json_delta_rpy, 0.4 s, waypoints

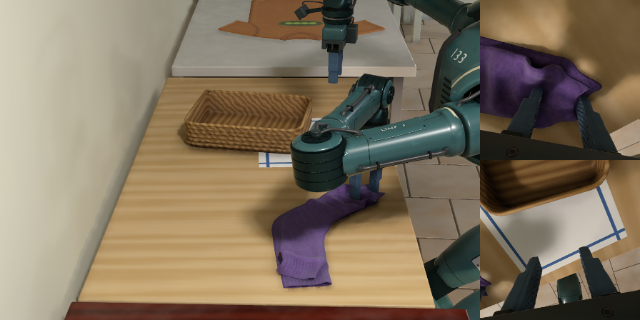R 382 -176 161, 0 0 -100, 0 -100 0, 46. L 275 86 15, 3 3 -100, -61 -79 -4, 42. Base. Camera 138 1476 758, 25 -86 -44, -96 -27 -2

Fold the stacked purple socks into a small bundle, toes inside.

{"right": {"position": {"x": 0.2, "y": 0.3, "z": -0.2}}, "left": {"position": {"x": 1.3, "y": 2.6, "z": -1.8}, "rotation": {"roll": 0.1, "pitch": 0.2, "yaw": 0.0}, "grip": 0.28}, "base": {"forward": 0.2, "left": 0.0, "turn_left": 0.0}}
